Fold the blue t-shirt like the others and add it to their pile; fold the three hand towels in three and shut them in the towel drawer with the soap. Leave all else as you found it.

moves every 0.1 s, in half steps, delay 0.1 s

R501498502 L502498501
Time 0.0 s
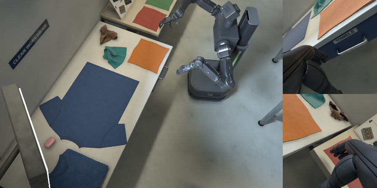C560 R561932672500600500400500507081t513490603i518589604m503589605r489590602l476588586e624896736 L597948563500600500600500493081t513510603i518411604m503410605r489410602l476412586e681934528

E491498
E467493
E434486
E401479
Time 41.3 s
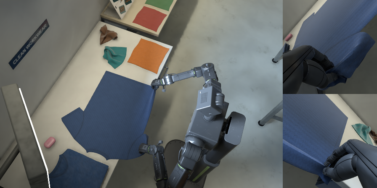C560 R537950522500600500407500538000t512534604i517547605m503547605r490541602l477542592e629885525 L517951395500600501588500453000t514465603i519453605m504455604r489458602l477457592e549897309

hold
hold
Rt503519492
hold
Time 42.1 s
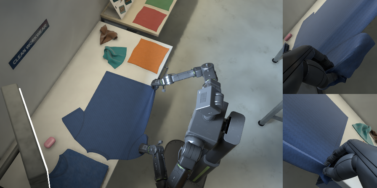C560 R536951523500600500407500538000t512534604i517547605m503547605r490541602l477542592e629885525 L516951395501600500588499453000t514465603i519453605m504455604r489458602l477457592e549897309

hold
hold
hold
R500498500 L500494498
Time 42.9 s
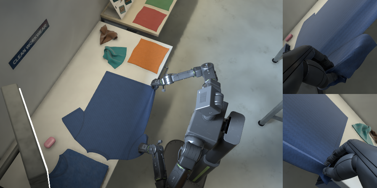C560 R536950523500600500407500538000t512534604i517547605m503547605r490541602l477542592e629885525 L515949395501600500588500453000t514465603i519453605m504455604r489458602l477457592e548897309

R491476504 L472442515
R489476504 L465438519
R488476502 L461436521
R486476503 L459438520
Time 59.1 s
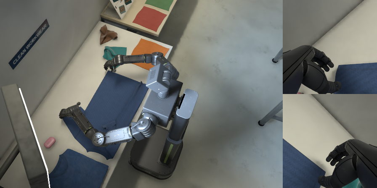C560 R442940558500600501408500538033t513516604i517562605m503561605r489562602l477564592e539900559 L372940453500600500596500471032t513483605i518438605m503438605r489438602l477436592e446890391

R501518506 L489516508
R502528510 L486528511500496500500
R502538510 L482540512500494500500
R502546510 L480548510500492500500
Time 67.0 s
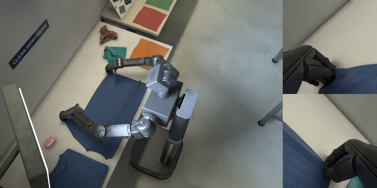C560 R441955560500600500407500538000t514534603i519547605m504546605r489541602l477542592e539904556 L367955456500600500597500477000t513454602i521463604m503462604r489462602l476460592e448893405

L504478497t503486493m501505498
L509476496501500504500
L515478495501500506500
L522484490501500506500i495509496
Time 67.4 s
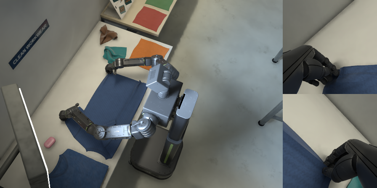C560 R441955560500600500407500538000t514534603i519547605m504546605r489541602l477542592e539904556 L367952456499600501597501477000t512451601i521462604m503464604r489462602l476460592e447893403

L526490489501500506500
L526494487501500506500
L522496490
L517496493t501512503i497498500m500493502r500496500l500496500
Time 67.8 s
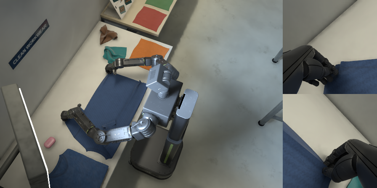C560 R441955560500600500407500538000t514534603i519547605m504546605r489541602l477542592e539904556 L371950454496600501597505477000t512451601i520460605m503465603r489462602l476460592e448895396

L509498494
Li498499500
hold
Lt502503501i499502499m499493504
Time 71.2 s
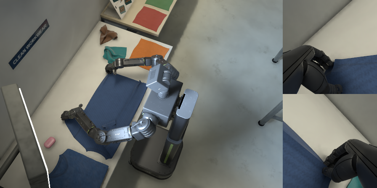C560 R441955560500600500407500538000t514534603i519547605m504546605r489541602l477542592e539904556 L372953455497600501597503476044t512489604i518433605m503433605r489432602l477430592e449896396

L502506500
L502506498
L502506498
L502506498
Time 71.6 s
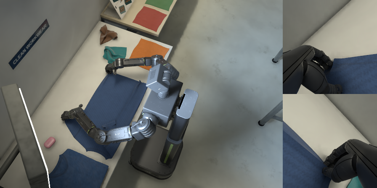C560 R441955560500600500407500538000t514534603i519547605m504546605r489541602l477542592e539904556 L372954455497600501597503476044t512489604i518433605m503433605r489432602l477430592e449896396

L500506500
L500506500
hold
Lt501500501
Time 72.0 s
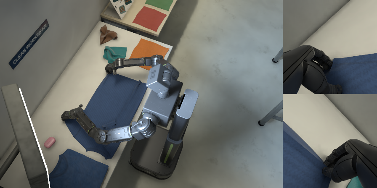C560 R442955560500600500407500538000t514534603i519547605m504546605r489541602l477542592e539904556 L372955455497600501597503476044t512489604i518433605m503433605r489432602l477430592e449897397

L502504498
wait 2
Lt501497500i500503500m500503500r500503500l500503500
Lt501495500i500505500m500505500r500505500l500506500
Li500505500m500505500r500505500
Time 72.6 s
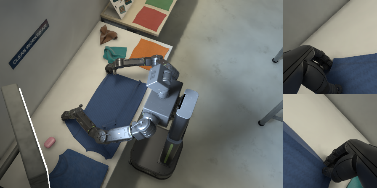C560 R441955560500600500407500538000t514534603i519547605m504546605r489541602l477542592e539904556 L372954455497600501597503476042t512489605i518434605m503434605r489434602l477432592e449896397

L502504498i500505500m500505500r500505500l500505500
Lt500495500
hold
Lt500495500
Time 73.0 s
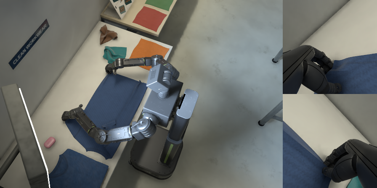C560 R441955560500600500407500538000t514534603i519547605m504546605r489541602l477542592e539904556 L372954455497600501597503476033t512486605i518440605m503440605r489439602l477438592e449896397

Lt501492498i500504499m500503499r500506500l500506500
Lt502484497i500508499m500505499r500507500l500507500
Lt502479494i499512497m500507498
Lt501485496i499508498m500505499r500504500l500504500
Lt500495499i500504499m500503500r500504500l500504500
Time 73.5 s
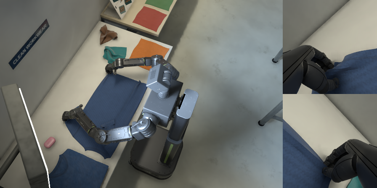C560 R441955560500600500407500538000t514534603i519547605m504546605r489541602l477542592e539904556 L372955455497600501597503476014t513472602i518447604m503445604r489446602l477444592e449897397

Lt500498500i500502500m500503500r500504500l500504500
L502502498t501493498i500505499m500504499r500504500l500503500
Lt501491497i500506499m500505499l500503500
Li500506499r500502500
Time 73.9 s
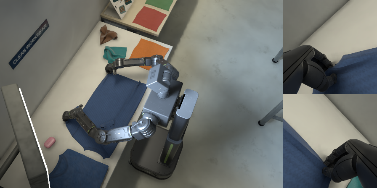C560 R441955560500600500407500538000t514534603i519547605m504546605r489541602l477542592e539904556 L372955455497600501597503476003t514466601i517452603m503449604r489450602l477448592e449897397

L502504500t501492497i500507498m500503500r500503500l500503500
Lt500493498i500506498
Lt500496499i500504499r500503500l500503500
Lt499499501i500503500m500501501
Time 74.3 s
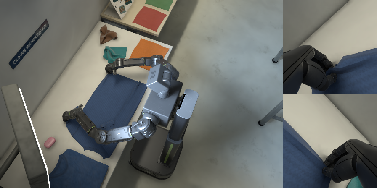C560 R441955560500600500407500538000t514534603i519547605m504546605r489541602l477542592e539904556 L372955455497600501597503476001t514466601i518452604m503452603r489453602l476452592e449897397

Lt499502501i500502500m500500501
Lt499503501i500501500r500502500l501501500
Li500501500l500502500
Lt499503502i500500501
Ll500501500
Lt500503502
L502506498t500503501m500501501r500501500l500501500
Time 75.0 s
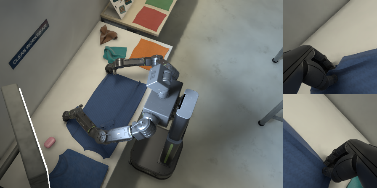C560 R442955560500600500407500538000t514534603i519547605m504546605r489541602l477542592e539904556 L372955455497600501597504476003t513468603i518453605m503452604r489457603l477455592e449897397

Lr500502500
Ll500502500
Li500501500
Lt500502500
Lt499501501i500499500r500498500l500498500
L502504498m500499500r500495500l500496500
Li500498500m500498500r501494500l501495500
Ll500495500
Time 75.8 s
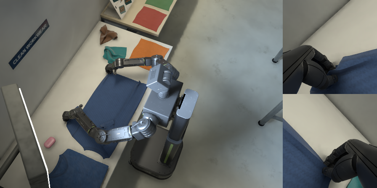C560 R442955560500600500407500538000t514534603i519547605m504546605r489541602l477542592e539904556 L372955455497600501597503476003t513469604i518453605m503453605r489456602l477455592e449897397

Li500499501r500497500l500496500
Li500499501
Lt499502501
hold
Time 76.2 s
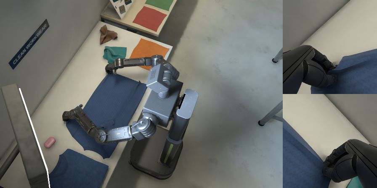C560 R441955560500600500407500538000t514534603i519547605m504546605r489541602l477542592e539904556 L372955455497600501597503476004t513468604i518452605m503452605r490452602l477450592e449897397

hold
Lt499497500i500505500m500504500r500505500l500504500
Lt500495500r500506500l500505500
L502506498i500507499m500505500r500506500l500505500
Lt500494500i500508498m500505500r500506499l500505500
Lt500498499i500504499m500506500r500505499l500505500
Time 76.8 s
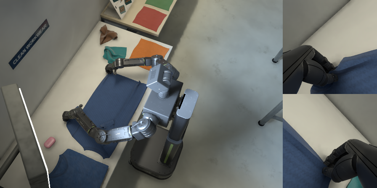C560 R442955560500600500407500538000t514534603i519547605m504546605r489541602l477542592e539904556 L372954455497600501597503476000t513468605i518454607m503455606r489457603l477454592e449897397

Lm500506499l500505500
Lt500488496i499508497m501503498
Lt501480493i498512495m501504497
Lt502472489i498515493m501506496
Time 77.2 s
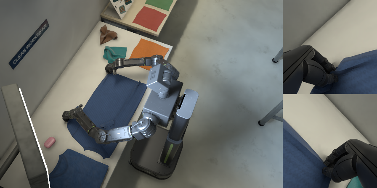C560 R441955560500600500407500538000t514534603i519547605m504546605r489541602l477542592e539904556 L372954455497600501597503476000t513468606i518455606m503458606r489461602l476460592e449896397

Li498516493
hold
hold
R502498498 L502502498
R504496499 L503498495500500498500
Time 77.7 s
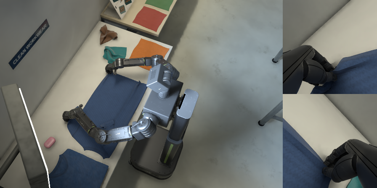C560 R442955560500600500407500538000t514534603i519547605m504546605r489541602l477542592e539904556 L372954455497600501597503476000t512466605i516453607m503456606r489461602l476460592e449897397

R504492499 L505488495
R504486497 L509478492499500496500
R504480497 L513466491
R505474495 L517458493499500496500
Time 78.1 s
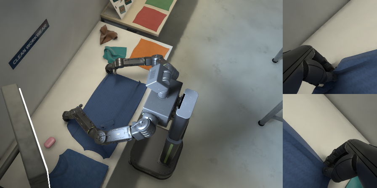C560 R442954560500600500407500538000t514534603i519547605m504546605r489541602l477542592e539904557 L373953455498600501597502476000t512466605i516453607m503456606r489461602l476461592e449896396

R505474495 L517458493
R504478497 L515462495499498496500
R504484497 L511472496
R502488500 L507480497
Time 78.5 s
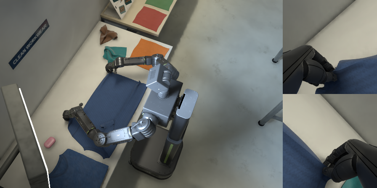C560 R442950560500600500407500538000t514534603i519547605m504546605r489541602l477542592e540903558 L375947454500600500597500476000t512466605i516453607m503456606r489461602l477461592e449895392

hold
R502494500 L504492499
hold
hold
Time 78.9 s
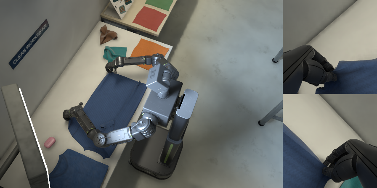C560 R442949560500600500407500538000t514534603i519547605m504546605r489541602l477542592e540903558 L376945454500600500597500477000t512466605i516453607m503456606r489461602l477461592e448894391

hold
R504496497 L504492497
R505494495 L507486497
R509490494 L515470493
R513484493 L522456490
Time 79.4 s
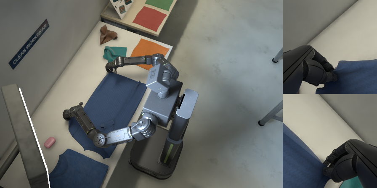C560 R443948560500600500407500538000t514534603i519547605m504546605r489541602l477542592e540903558 L376944454500600500597500477000t512466605i516453607m503456606r489461602l477461592e448894390

R517480493 L529444482
R519478492 L537440479500502500500
R521478492498500500500 L545440477
R524480489 L549444479
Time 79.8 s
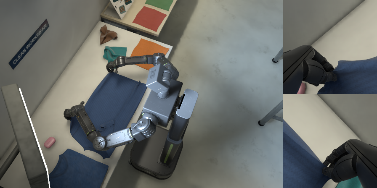C560 R445946559500600500407500538000t514534603i519547605m504546605r489541602l477542592e542902559 L381935451500600500597500477000t512466605i516453607m503456606r489461602l477461592e448892385

R526482487 L555450477e505480452
R526484487 L558456473e504472446
R528486487 L563460470e503460442
R528488487 L567464469e503450440
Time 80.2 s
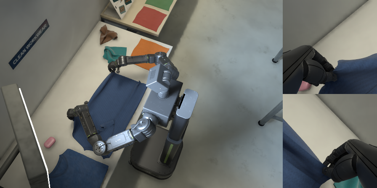C560 R449943557500600500407500538000t514534603i519547605m504546605r489541602l477542592e545901561 L389928448499600500597501476000t512466605i516453607m503456606r489461602l477461592e449889377

R528492487 L571470468e505444440
R528494487 L573476468e507444442
R530496486 L575484467e510450447
R532498486500500498500 L576494469499500496500e515464450
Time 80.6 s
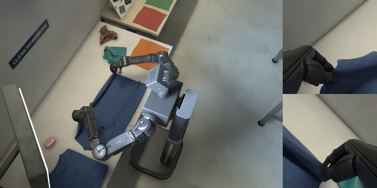C560 R453942555500600500407500538000t514534603i519547605m504546605r489541602l477542592e549900562 L399923443499600500597501476000t512466605i516453607m503456606r489461602l477461592e450881367

R532500484 L575504467499500494500
R532502486 L573514466499500492500
R532508486 L571520468499500492500
R532510488 L570524470499500492500
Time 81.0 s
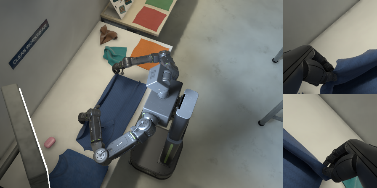C560 R458942553500600500407501538000t514534603i519547605m504546605r489541602l477542592e553899563 L411924438501600500597499476000t512466605i516453607m503456606r489461602l477461592e453877359

R530512488 L568528471499500492500
R528510489 L564532474499500492500
R528512489 L560540472499500492500
R529514490 L556548473499500492500
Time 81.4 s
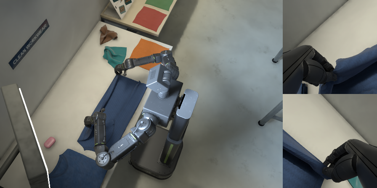C560 R462944551500600499407501538000t514534603i519547605m504546605r489541602l477542592e557898563 L421928434505600499597495476000t512466605i516453607m503456606r489461602l477461592e457877354

R527518491 L552554472499500492500
R525520491 L550558474499500492500
R522522490 L545560477
R519522492 L539560482
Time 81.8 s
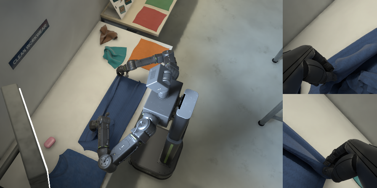C560 R466947550501600499407501538000t514534603i519547605m504546605r489541602l477542592e560898563 L429937430509600498597491476000t512466605i516453607m503456606r489461602l477461592e461879350

R515522493 L534560485
R511520496 L529556490
R507514497 L523546492
R506510497 L515532495
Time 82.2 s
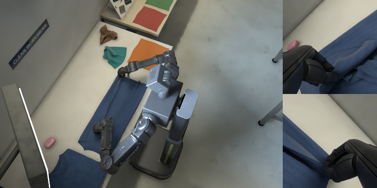C560 R468950549501600499407501538000t514534603i519547605m504546605r489541602l477542592e562899562 L434946427510599498597490476000t512466605i516453607m503456606r489461602l477461592e463882349

L509518496
hold
hold
hold
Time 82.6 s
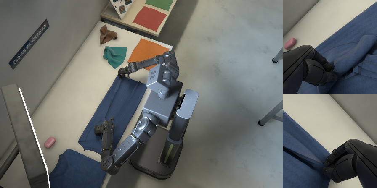C560 R469951548501600499407501538000t514534603i519547605m504546605r489541602l477542592e562899562 L436949427510599498597490476000t512466605i516453607m503456606r489461602l477461592e464884349

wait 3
L502500500
R504498499 L504502499
R506500497500500502500 L507504497498500500500
R507500497 L509504496
R507502497502502502500 L509504496
R506500497 L509502496e498496500
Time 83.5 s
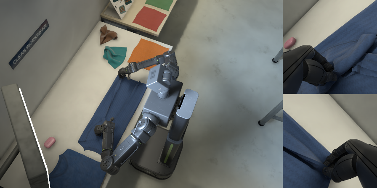C560 R469951548500600499407500538000t514534603i519547605m504546605r489541602l477542592e563899562 L437950427510599498597490476000t512466605i516453607m503456606r489461602l477461592e464884349

hold
R502500498500500500500
R502500498
hold
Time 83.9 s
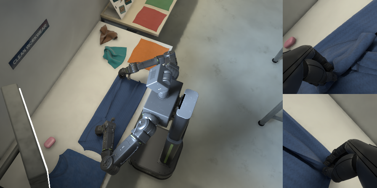C560 R469952548500600500408500539000t514534603i519547605m504546605r489541602l477542592e563899562 L437950426510599497597490476000t512466605i516453607m503456606r489461602l477461592e464883349

hold
R504500497t501514494i498490496m500497498r500501501l500502500 L504500497t503478491i501515494m501505497r500498501l500498500
R507502497t499503498i499499498m500504499r500509501l499508501 L507500497t502493496i502504498m500496498r499491501l498490501
R515502495t499489501i499510500m500512500r500513500l499515501 L515498493t501510499i501488500m500487499r499485501l498481501
R521502494500498500500t499484501i500513500m500514500r500514500l500516500 L521496492502500498500t500516499i500484499m500487499r500479501l500482500
R527496491t499482502i500513501r501509499l501510499 L526492489499500494500t500519499i499486498m500487500r500486500
